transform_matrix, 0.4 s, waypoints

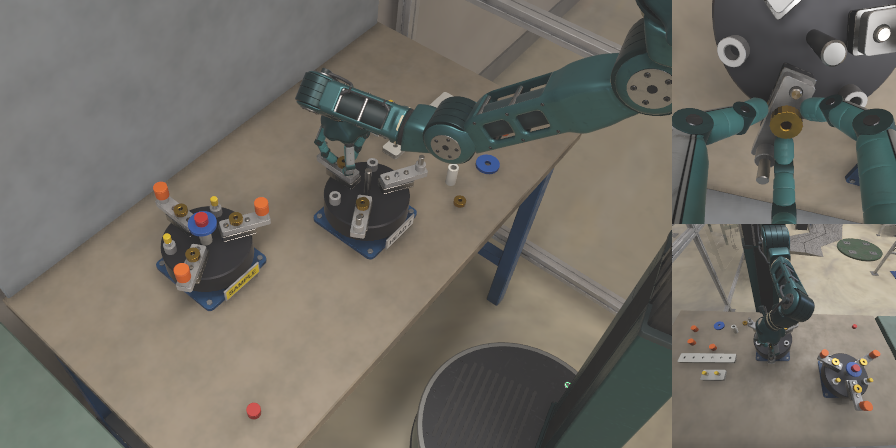R 565 -58 138, 0 0 -100, 34 94 0, 32, tips 0 -24 153, 21 12 152, -21 12 152. Camera 120 824 1221, 28 -53 -80, -88 -48 1
matrix: -0.940 0.342 -0.001 0.565 0.342 0.940 -0.002 -0.058 0.000 -0.002 -1.000 0.138; gripper: 0.032; thumb: 0.000 -0.024 0.153; index: 0.021 0.012 0.152; middle: -0.021 0.012 0.152

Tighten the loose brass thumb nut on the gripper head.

matrix: -0.952 -0.305 -0.004 0.566 -0.305 0.952 -0.001 -0.057 0.004 0.000 -1.000 0.137; gripper: 0.033; thumb: 0.000 -0.025 0.153; index: 0.021 0.012 0.153; middle: -0.022 0.012 0.152
